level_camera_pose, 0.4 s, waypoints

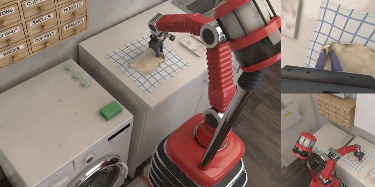R 229 1189 1340, 19 95 24, -55 31 -78, 19. Camera 2120, 8 76 65, 100 -10 0
R557797585519595524445531422019

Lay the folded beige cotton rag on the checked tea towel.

R557793584519595524445531422029
